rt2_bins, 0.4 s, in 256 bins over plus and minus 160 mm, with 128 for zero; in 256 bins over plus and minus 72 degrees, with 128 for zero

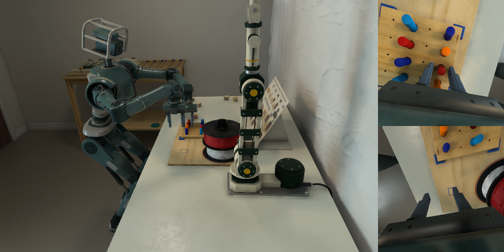R 447 -282 137, 0 -1 -100, 100 1 0, 56. L 485 -101 48, 1 -34 -94, -100 0 -1, 36. Base. Camera 692 -1630 786, -12 89 -44, 99 10 -6

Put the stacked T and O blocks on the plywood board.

0 130 123 130 131 127 123 126 128 128 136 128 128 128 171 128 128 128
